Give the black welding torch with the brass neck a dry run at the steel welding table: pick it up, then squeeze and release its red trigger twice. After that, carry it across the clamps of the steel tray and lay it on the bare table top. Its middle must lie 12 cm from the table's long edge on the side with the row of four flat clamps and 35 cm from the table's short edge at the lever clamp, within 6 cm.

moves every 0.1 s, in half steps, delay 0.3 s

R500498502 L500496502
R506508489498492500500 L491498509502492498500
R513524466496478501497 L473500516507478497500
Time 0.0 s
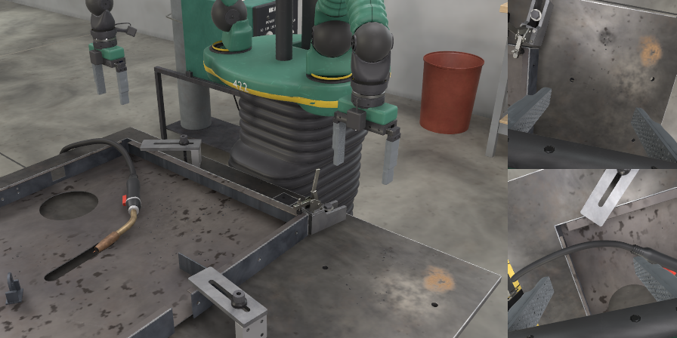C528 R393644639500600500571500429110e441527677 L550639511500600500571500429110e546530578

R518534450496468501507 L463502521510468498500
R518536446496466501492 L458502522511466496494
R520536446494466501500 L458502522511466496500
R520536446493466503486 L460500522511466496493
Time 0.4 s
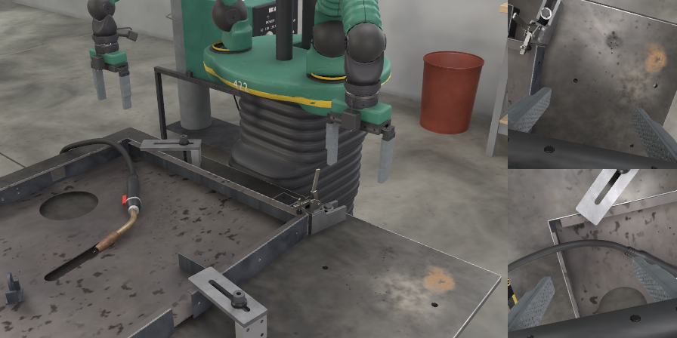C528 R395649632500600498580499440107e438529674 L545640514501600505580502440110e543530577

R520536448493466503500 L460500522510466498500
R522536449494468501492 L458502522510466498494
R520536446494468501500 L458502522512466498500
R518538448493466503492 L458500522512466498494
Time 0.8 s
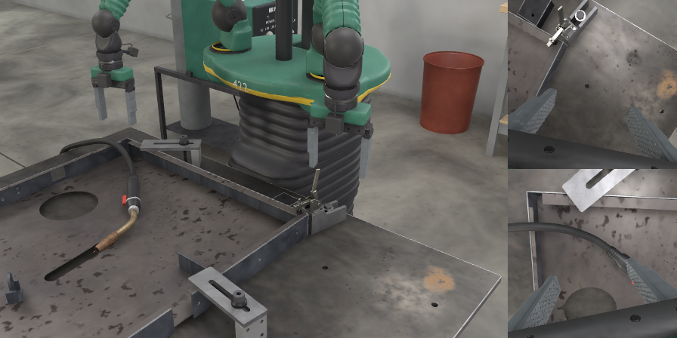C528 R399658620500600495593498463091e433534669 L536641518502599513593503463097e538531576

R520542450493466503500 L458500522511466496500
R519542452494466501497 L458502522511466496493
R516546458494468501500 L456500522510466498500
R514550462493468503500 L458500522510468498494
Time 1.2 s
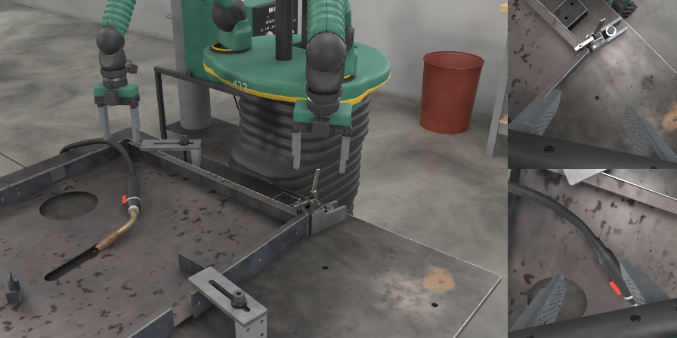C528 R404667608500600491599499488075e428541662 L527642522501598522599502489085e534533574

R513556470495470503500 L458500524510468498500
R509560477496476501500 L458500522510466498500
R504544488496486501500 L458500522510466498500
R502516498498494502500 L456500522510466498500
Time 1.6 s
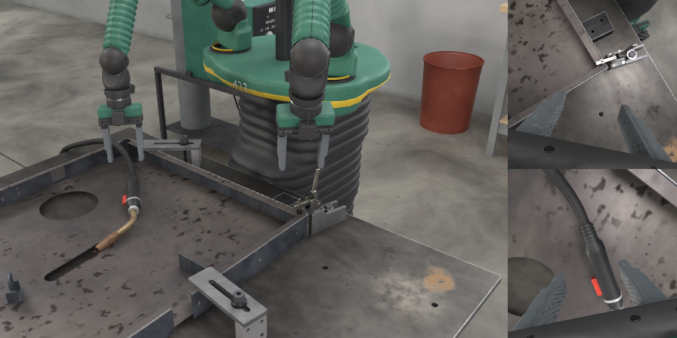C528 R407679599502599488599499512072e423551655 L518643527497596529599499514072e530535572

L456500522510466498500
L458500522512466498500
L469500516509476497500
R500498502 L487500508504490499500
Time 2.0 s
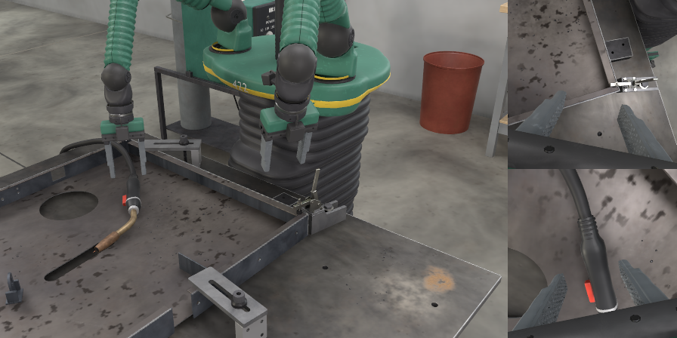C528 R408685597502599486598500519072e421555652 L508643531491593535592494539072e527537572

hold
L502496502500500502500
hold
hold
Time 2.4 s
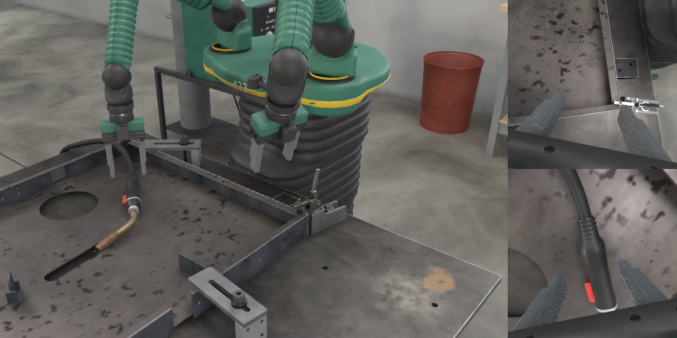C528 R407685597502599486598500519072e421555652 L504644533488592538587491549072e525538571

hold
R499496504 L501494504
R499494504
hold
hold
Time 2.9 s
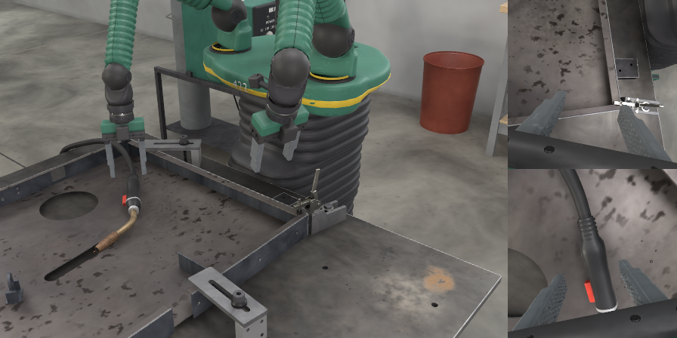C528 R407685597502599486598500519072e421555653 L504644533488592538587491549072e526538571

hold
R509524497
R517548494
R515552492500498498500
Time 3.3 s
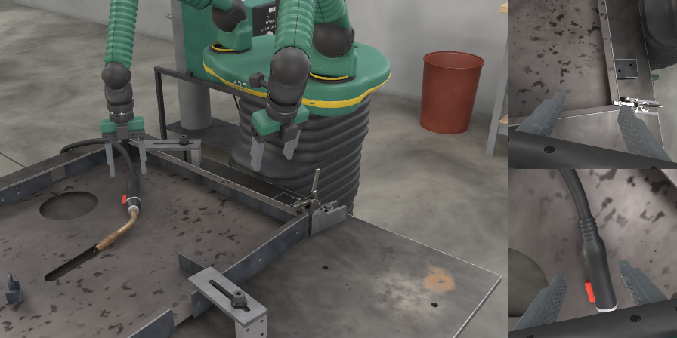C528 R407684598502599486598500519072e421555653 L504643533488592538587491549072e526538571

R507546495
R503538496498500500500
R502530498
R500514500
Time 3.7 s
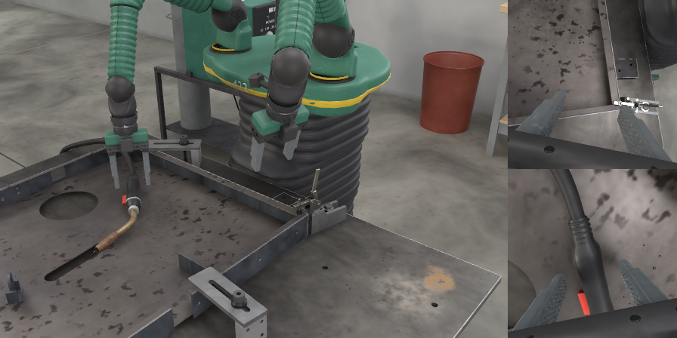C528 R410695596504599487598499520072e419562647 L504643533488592538587491549072e526538571

R502502500
hold
R502496502500500500460
R500496502500500500460
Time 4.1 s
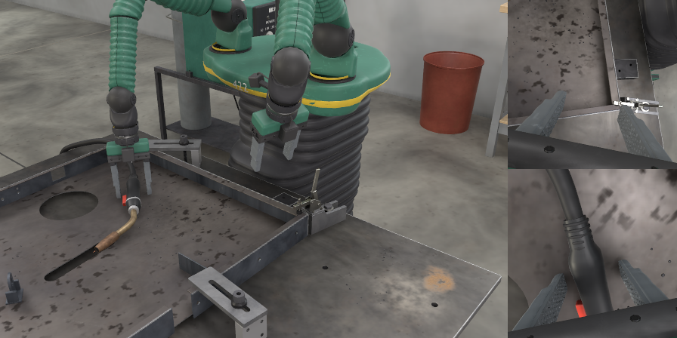C528 R410700595503599486598499519072e419566645 L504643533488592538587491549072e526538571

R500498502500500500460
R500498502500500500460
R500496502500500500460
R502496502500500502490
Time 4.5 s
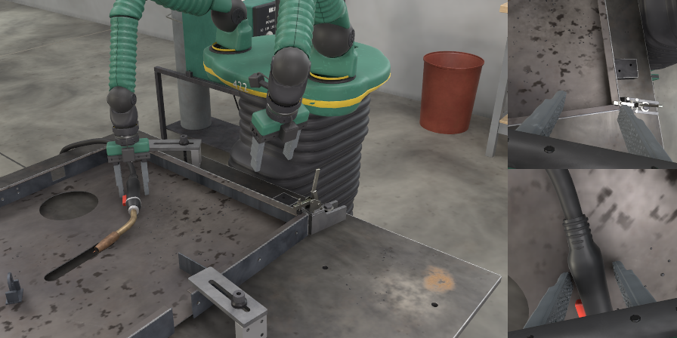C528 R410700595503599486598499519042e419566645 L504643533488592538587491549072e526538571

R502492502500500502490 L497496504
R502474502500498500490 L484498510
R502448502498496500500 L467500517
R504426499494496499500 L454502523
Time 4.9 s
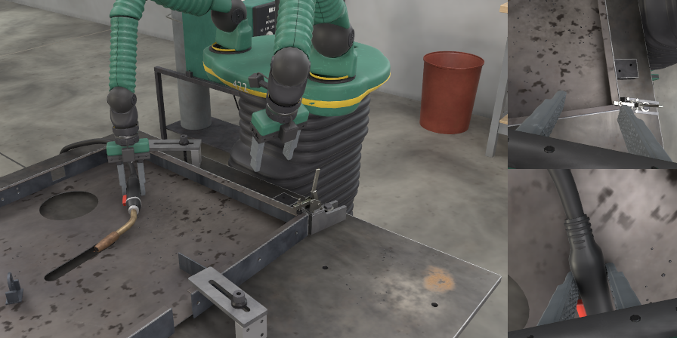C528 R410700595503599486598500519038e419565645 L504643533488592538587491549072e525538571

R509410495488494496500 L448502527
R518410489481494493500 L441504528
R528416478471494492500 L439504529
R539422467465494491500 L437504527
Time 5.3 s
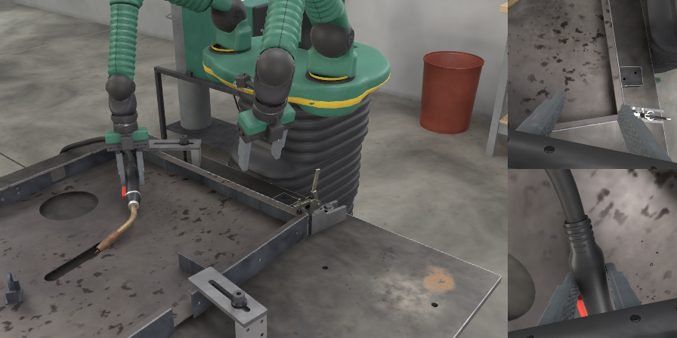C528 R411686595505598483597499524038e420556652 L494644537488592538587491548072e522538573

R550432463465494491500 L439504527
R559444460465496491500 L439504527
R565456455469494491500 L440504525
R576466449479492495500 L444506524
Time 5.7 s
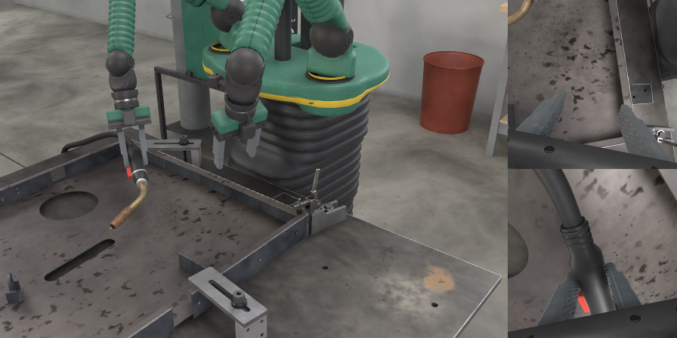C528 R418672589513591462595499530038e416551668 L480646543489592538587491549072e516539575

R589476445488488496500 L448506523
R596480441494484497500 L455504518
R596482441498484500500 L463502517
R584484450498488500500 L468500513
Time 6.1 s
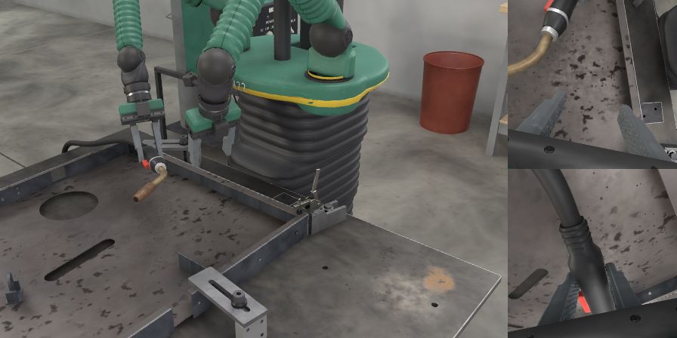C528 R432666580521583449593500538038e415552668 L466648548489592538587491549072e511541576

R569486460498490500500 L474500512
R542488476496494499500 L487500508
hold
R507492497 L504496503
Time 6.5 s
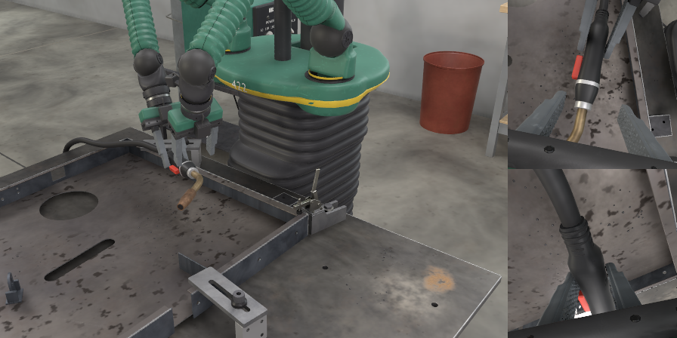C528 R448664570527583452588500548038e420552657 L458649551488592538587491549072e507543577

hold
hold
hold
L506496499
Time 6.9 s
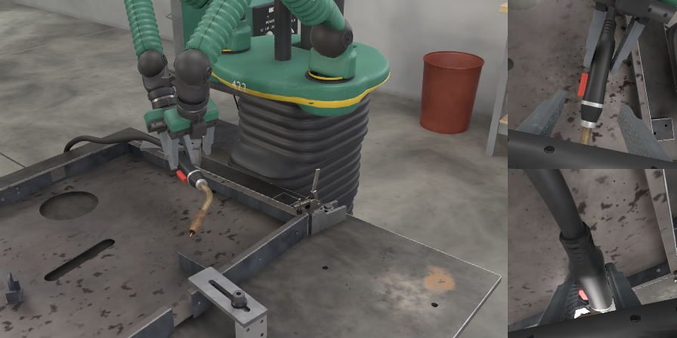C528 R450664569528583451587499549038e420553656 L457649552488592538587491549072e507543577

L509496497
hold
hold
L506498501
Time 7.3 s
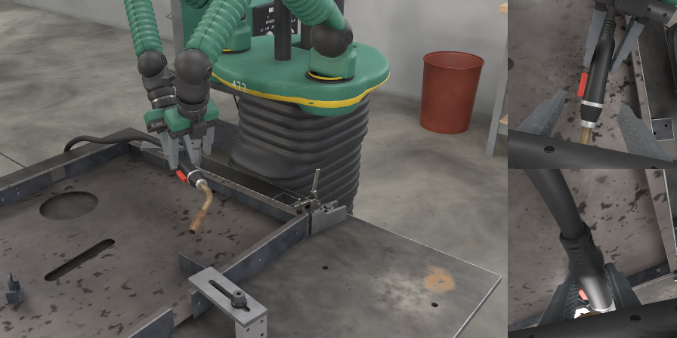C528 R450664569528583451587499549038e420553657 L457649551488592538587491549072e507543577

hold
hold
hold
hold
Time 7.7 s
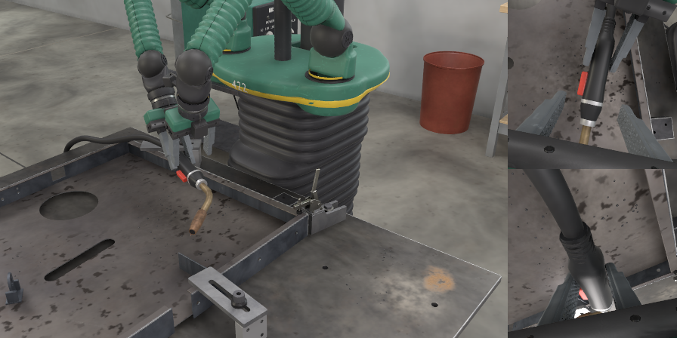C528 R450664569528583451587499549038e420553657 L458649551488592538587491549072e507543577

hold
hold
L496526516503500492500
L490554529508500485500
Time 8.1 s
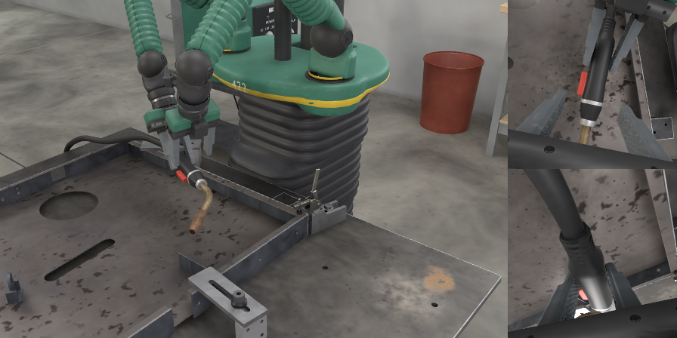C528 R450664569528583451587499549038e420553657 L458649551488592538587491549072e507543577

L491562533508500485500
L496558530505500491500
L500546526
L505534521
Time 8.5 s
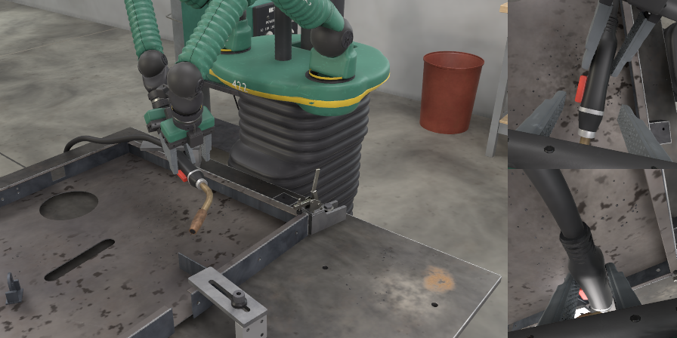C528 R450664569528583451587499549038e420553657 L455659556496590542586481548072e500550575

L506518513
hold
L504496501500500500500
L504496501500500500465
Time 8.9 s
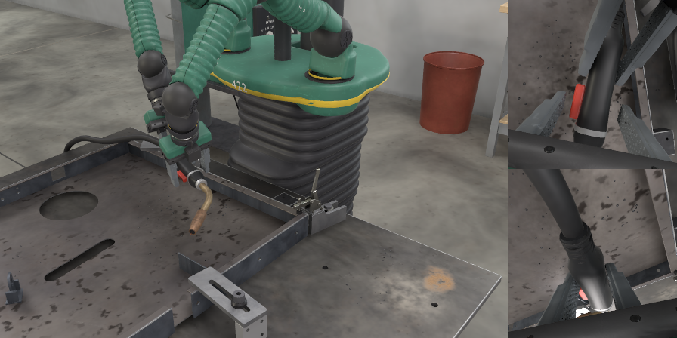C528 R450664569528583451587500549038e420553657 L455667560497590543585480548072e498554575

hold
hold
hold
L504496501500500500492
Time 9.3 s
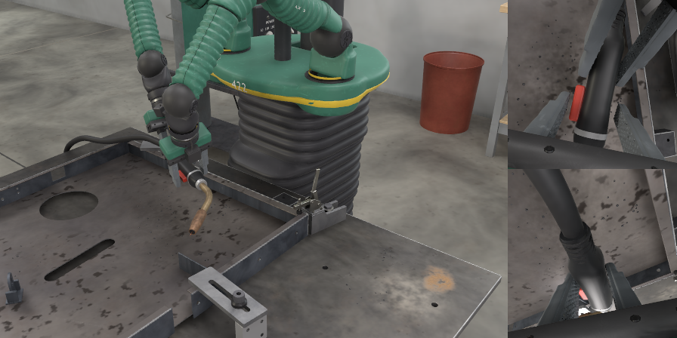C528 R450664569528583451587499549038e420553657 L455667560498590543585479548048e497554575

hold
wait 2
L504496501500500500518
hold
L506496501
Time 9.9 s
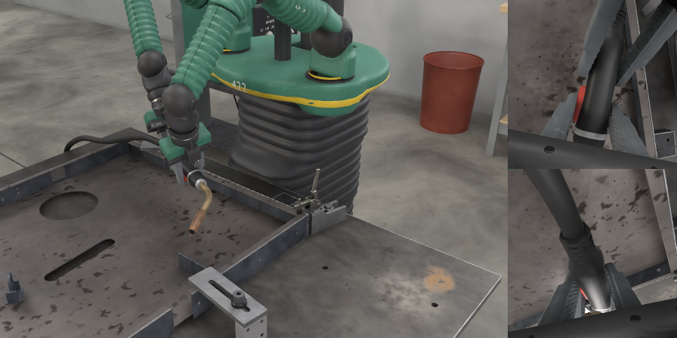C528 R450664569528583451587499549038e420553657 L455667560498590543585479548042e497554575

hold
hold
hold
L504496501500500502477
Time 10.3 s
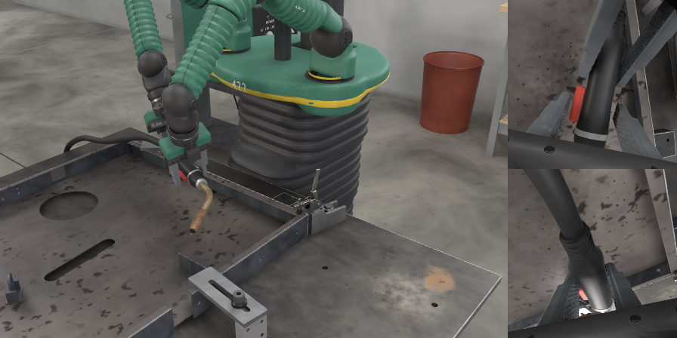C528 R450664569528583451587499549038e420553656 L455667560498590543585479548060e497554575

hold
hold
hold
hold
L504496501500500500492
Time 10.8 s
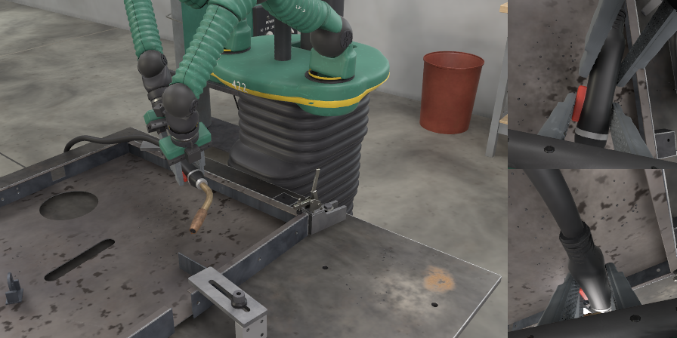C528 R450664569528583451587499549038e420553657 L455667560497590543585480548042e498554575

hold
hold
L504496501500500500531
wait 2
L506498501
hold
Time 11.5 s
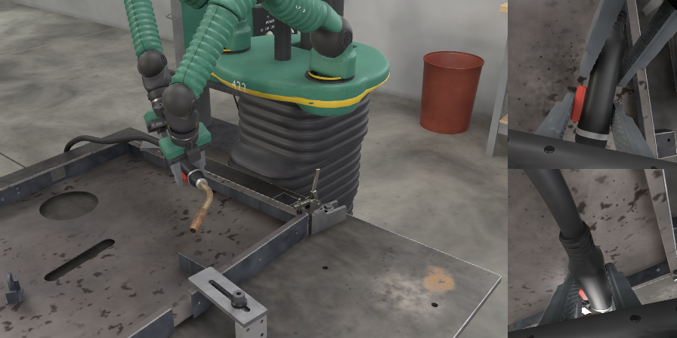C528 R450664569528583451587499549038e420553657 L455667560498590543585480548063e497554575

hold
L505476493
L506438477
R503484494 L506408471
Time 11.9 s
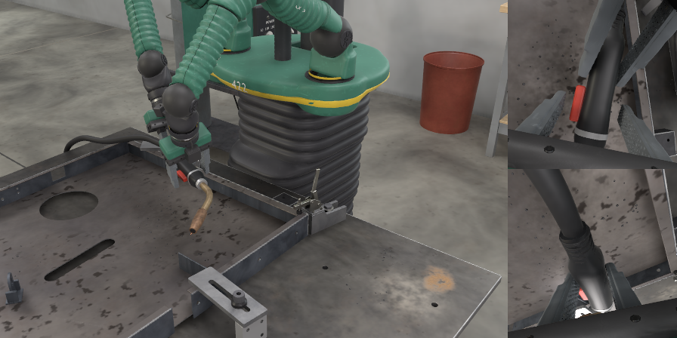C528 R450664569528583451587499549038e420553656 L455667560498590543585479548073e497554575

R498472488502502502500 L508398475
R492464483 L507398483
R493464481500502502500 L505402491
R496470485500502502500 L505426497
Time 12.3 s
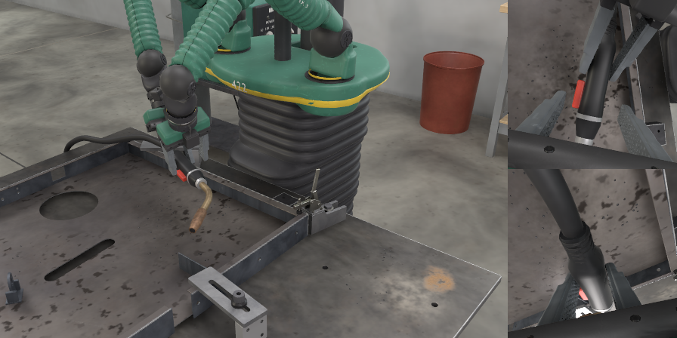C528 R449663568528583452587499549038e420552657 L455651555497590543585480548073e502548577

L506464501
hold
L504498501502500500500
hold
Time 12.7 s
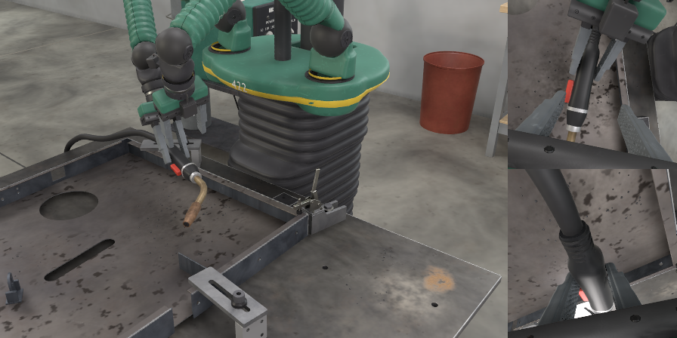C528 R447658566527584453587499549038e421551657 L455636554497590542585480548073e505543579

hold
L506496501 B500504503
B500515513
B499529525
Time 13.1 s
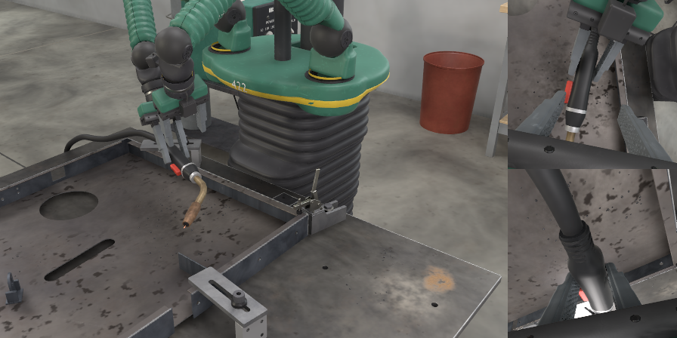C528 R447658566527584453587499549038e421551658 L455636554498590543585479548073e505543579

B499543536
B498552544
B498555547
B498553546
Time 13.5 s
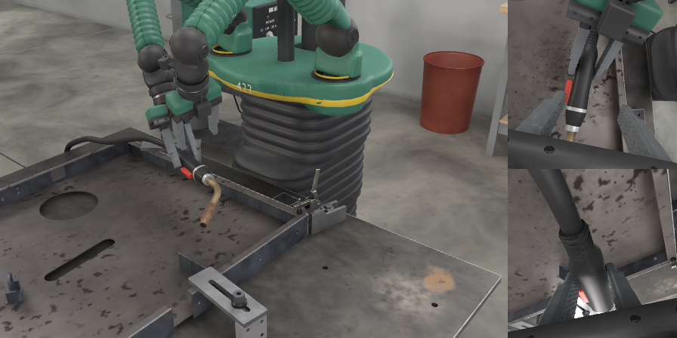C528 R461658554531583454583499555038e431550641 L470636543495591542582479554073e520543569

B498546541
B498535532
B499521520
B500508508
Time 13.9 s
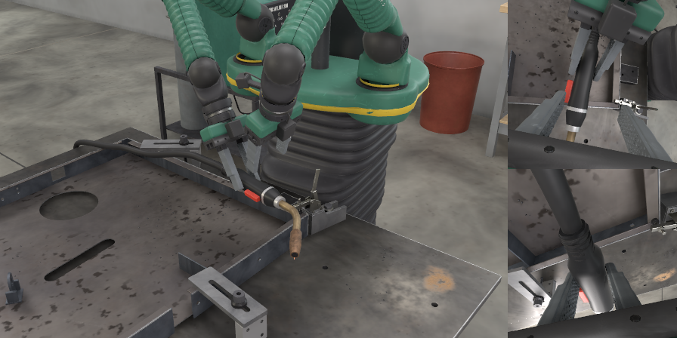C528 R499659529535585460575500566038e453550613 L510636518488590542573480565073e551543555

hold
hold
hold
hold
